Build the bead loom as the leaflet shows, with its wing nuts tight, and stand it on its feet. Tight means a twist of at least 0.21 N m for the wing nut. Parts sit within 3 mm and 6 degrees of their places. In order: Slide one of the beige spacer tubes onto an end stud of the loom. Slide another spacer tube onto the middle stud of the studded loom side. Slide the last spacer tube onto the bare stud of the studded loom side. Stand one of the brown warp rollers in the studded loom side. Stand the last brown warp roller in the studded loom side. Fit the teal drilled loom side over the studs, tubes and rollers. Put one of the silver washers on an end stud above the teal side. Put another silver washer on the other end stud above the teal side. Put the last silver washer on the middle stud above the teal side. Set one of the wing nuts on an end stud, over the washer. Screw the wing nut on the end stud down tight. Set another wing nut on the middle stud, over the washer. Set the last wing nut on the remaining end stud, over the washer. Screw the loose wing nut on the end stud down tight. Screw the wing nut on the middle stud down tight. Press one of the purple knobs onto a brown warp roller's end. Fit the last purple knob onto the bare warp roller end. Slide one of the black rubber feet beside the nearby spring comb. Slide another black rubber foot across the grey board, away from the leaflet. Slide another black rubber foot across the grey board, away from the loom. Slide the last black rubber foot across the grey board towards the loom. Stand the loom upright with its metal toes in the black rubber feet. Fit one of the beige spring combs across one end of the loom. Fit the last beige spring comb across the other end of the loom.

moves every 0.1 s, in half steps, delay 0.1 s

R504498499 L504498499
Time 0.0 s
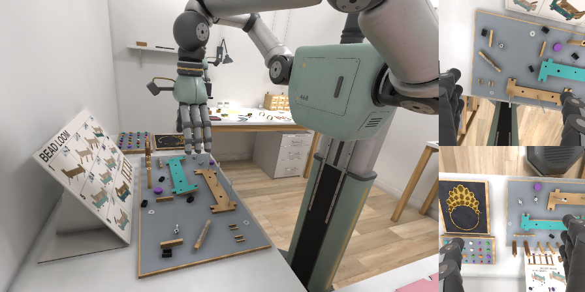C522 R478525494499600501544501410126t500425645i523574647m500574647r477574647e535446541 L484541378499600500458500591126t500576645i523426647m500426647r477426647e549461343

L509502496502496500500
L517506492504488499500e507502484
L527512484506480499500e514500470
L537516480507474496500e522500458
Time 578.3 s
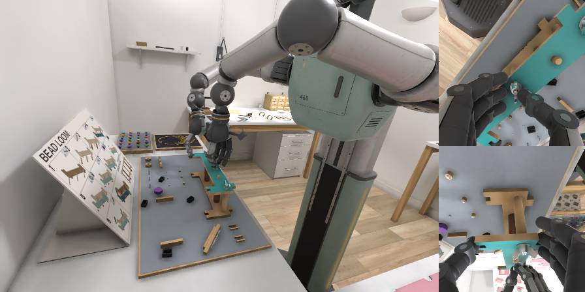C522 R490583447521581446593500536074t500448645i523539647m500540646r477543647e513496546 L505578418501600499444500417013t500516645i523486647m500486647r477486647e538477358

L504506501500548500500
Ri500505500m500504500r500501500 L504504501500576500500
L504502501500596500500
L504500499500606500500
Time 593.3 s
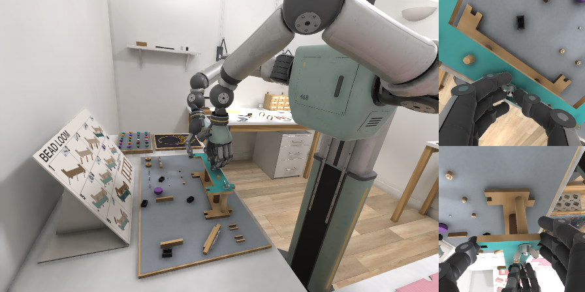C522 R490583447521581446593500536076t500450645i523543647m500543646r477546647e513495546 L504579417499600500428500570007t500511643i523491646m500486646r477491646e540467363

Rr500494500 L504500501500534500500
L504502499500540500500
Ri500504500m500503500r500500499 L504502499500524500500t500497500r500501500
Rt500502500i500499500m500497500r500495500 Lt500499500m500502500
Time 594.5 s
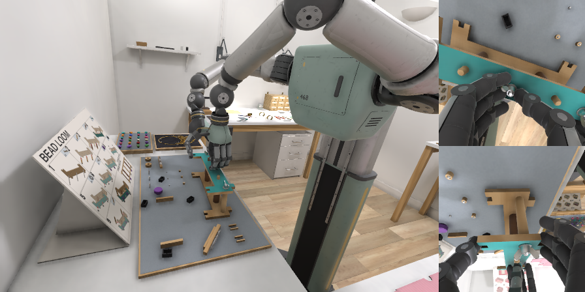C522 R490583447521581446593500536075t500451645i523544647m500544647r477546646e513496546 L504579417499600500451499587009t500512645i523490646m500485647r477490646e541465364

L504500499500522500500
hold
L504500499500504500500
Rt500502500
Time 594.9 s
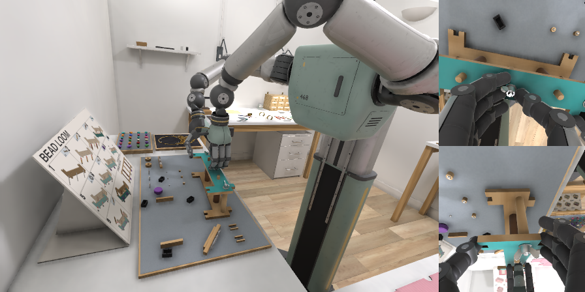C522 R490583447520581446593501536075t500452645i523543647m500544647r477546646e513496546 L504579417500600500463500593010t500513645i523490647m500485647r477489646e541464365

hold
hold
Rt500502501
hold
Rt500501500m500501500
Rt500502500m500500501
Rm500499500
Rm500499500
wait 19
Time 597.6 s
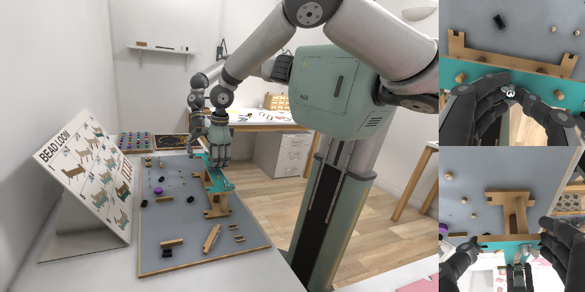C522 R490583447521581446593500536075t500451645i523543647m500544647r477546646e513496546 L504579417500600500463500593010t500513645i523490647m500485647r477489646e541464365

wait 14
L502500500500518500500
L502498500500532500500
L502498500500524502500
L502498500500510502500
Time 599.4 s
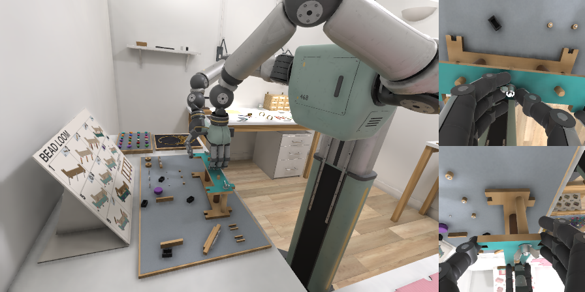C522 R490583447521581446593500536075t500451645i523543647m500544647r477546646e513496546 L504579417500600500476500597010t500513645i523489647m500485647r477489646e542463366

L502500498
hold
L502500500500504500500
L502500500500518500500e496510499
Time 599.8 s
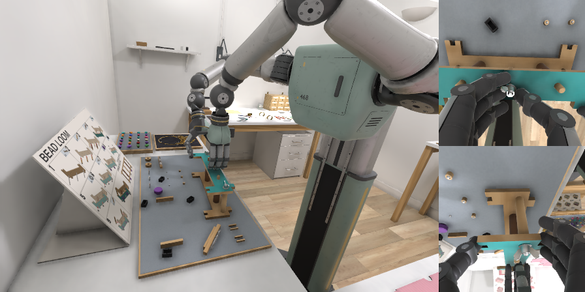C522 R490583447521581446593500536075t500451645i523543647m500544647r477546646e513496546 L504579417500600500479499598010t500513645i523489647m500485647r477489646e542463366

L502500500500530500500e495512497
L502500498500524500500e498506500
Le498504502
hold
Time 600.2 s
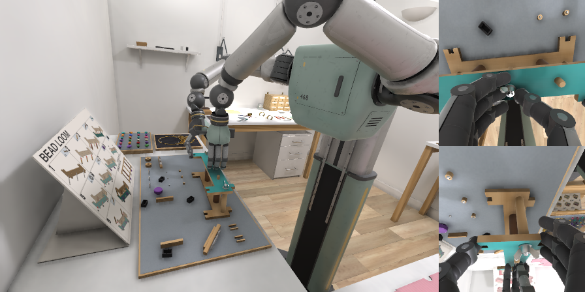C522 R490583447521581446593500536075t500451645i523543647m500544647r477546646e513496546 L504579417500600500493500600010t500513645i523489647m500485647r477489646e541464366

hold
L502500500500516502500
L502500500500528502500
L504500499500520500500
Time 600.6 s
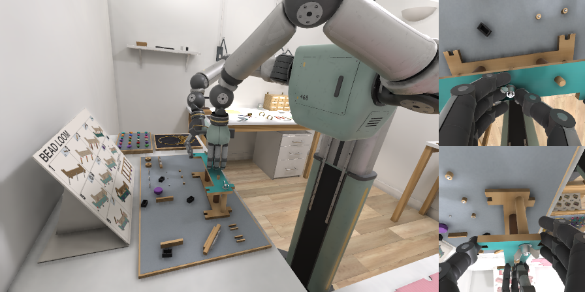C522 R490583447521581446593500536075t500451645i523543647m500544647r477546646e513496546 L504579417499600500501500600010t500513645i523489647m500485647r477489646e542463366

L504498499500508500500
hold
hold
L502500500500516500500e496508499
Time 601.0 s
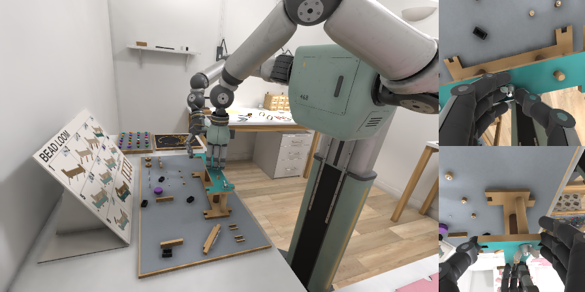C522 R490583447521581446593500536075t500451645i523543647m500544647r477546646e513496546 L504579417500600500507500600010t500513645i523489647m500485647r477489646e542463366

L502500500500528500500e495514495
L502500498500520500500
hold
hold
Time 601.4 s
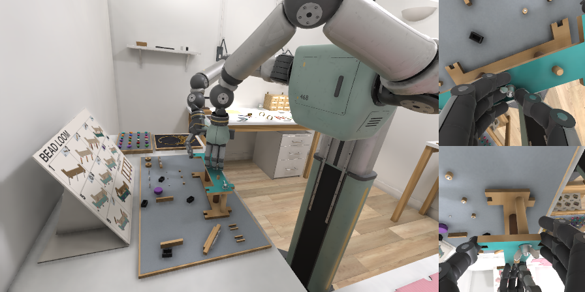C522 R490583447521581446593500536075t500451645i523543647m500544647r477546646e513496546 L504579417500600500520500598010t500513645i523489647m500486647r477489646e541464365

hold
L502500500500520502500
L502500500500536502500
L502500500500528500500
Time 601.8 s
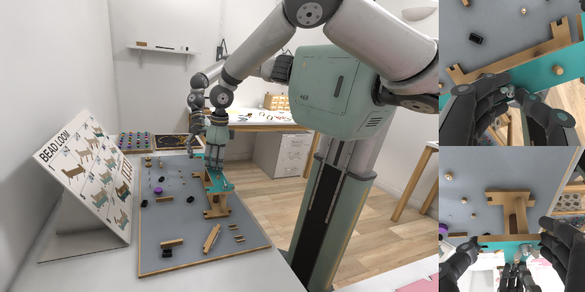C522 R490583447521581446593500536075t500451645i523543647m500544647r477546646e513496546 L504579417499600500529500596010t500513645i523489647m500486647r477489646e542463366

hold
hold
L502500500500520502500e496512493
L502500500500536502500e496512493
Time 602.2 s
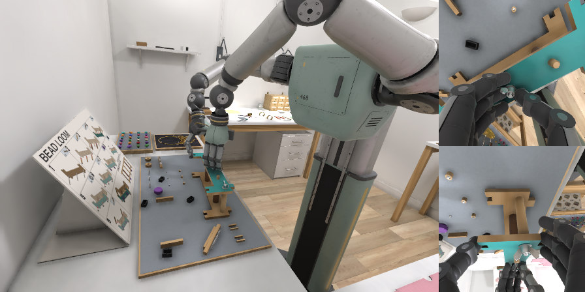C522 R490583447521581446593500536075t500451645i523543647m500544647r477546646e513496546 L504579417500600500537500593010t500513645i523489647m500486647r477489646e541463366

L504500499500528500500e498506498
L502498500
hold
hold
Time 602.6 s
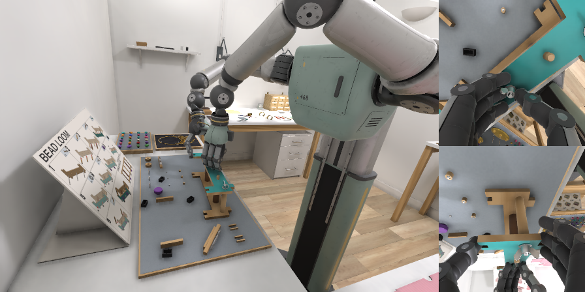C522 R490583447521581446593500536075t500451645i523543647m500544647r477546646e513496546 L504579417500600500551500586010t500513645i523489647m500486647r477489646e541464365

hold
L502500500500520500500
L502500500500536500500
L502500500500528500500
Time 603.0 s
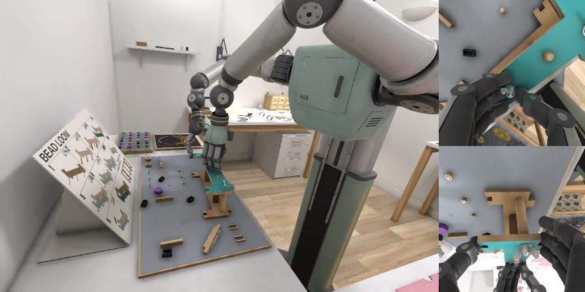C522 R490583447521581446593500536075t500451645i523543647m500544647r477546646e513496546 L504579417500600500559500581010t500513645i523489647m500486647r477489646e542463366

hold
hold
L504500499500512502500
L504498499500520502500
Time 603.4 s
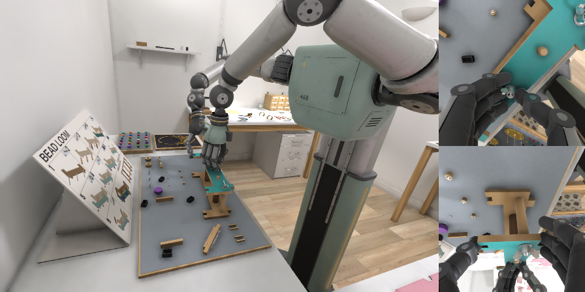C522 R490583447521581446593500536075t500451645i523543647m500544647r477546646e513496546 L504579417500600500565500576010t500513645i523489647m500485647r477489646e542462367

L502498500500516500500
hold
hold
hold
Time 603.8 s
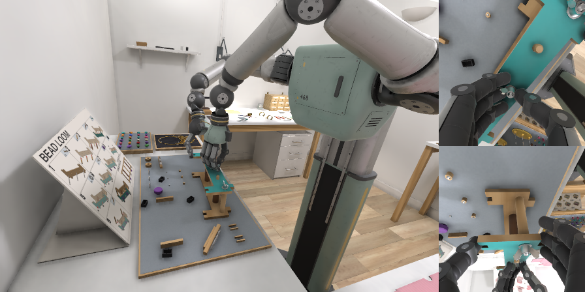C522 R490583447521581446593500536075t500451645i523543647m500544647r477546646e513496546 L504579417500600500571500570010t500513645i523489647m500485647r477489646e542462367

Li500499500
Lt500501500i500498500r500498500
Lt500502500i500497500r500497500
Lt500503500
Lt500502500i500498500
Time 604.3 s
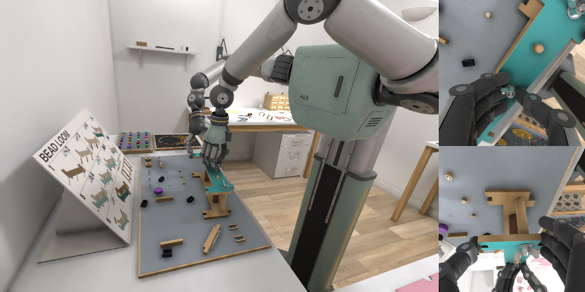C522 R490583447520581446593500536075t500451645i523543647m500544647r477546646e513496546 L504579417500600500571500570012t500515645i523487647m500486647r477487646e542462367

hold
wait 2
L502498502502490500500
L502498502502470500500
L502496502500454502500
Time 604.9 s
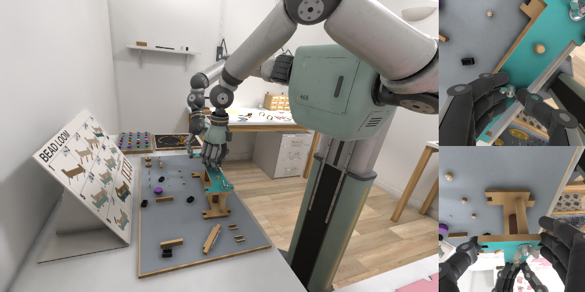C522 R490583447520581446593500536075t500451645i523543647m500544647r477546646e513496546 L504579417500600501563499577013t500516645i523486647m500485647r477486646e542463366

L502492502500448502500
L502484500500454500500
L502478498500464500500
L504474499500468500500
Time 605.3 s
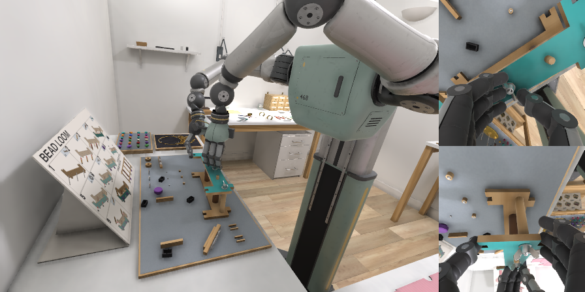C522 R490583447520581446593500536075t500451645i523543647m500544647r477546646e513496546 L504577417499600501537500593013t500516645i523486647m500485647r477486646e541464364

L503474497500464500500
L503480495500454500500
L505490487500442500500
L507496478500434500500
